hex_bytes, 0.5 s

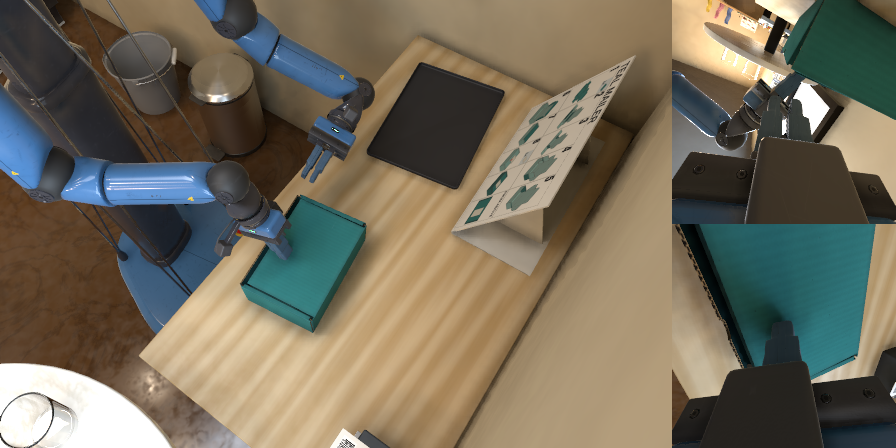R -151 1014 480, 33 93 -17, 83 -37 -42, 0. L -100 993 653, -49 14 -86, 86 26 -44, 10. Base. Camera 1912, -4 88 47, 100 4 0

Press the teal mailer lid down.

8077DF839800800800FF3800800800800800800E56800800800
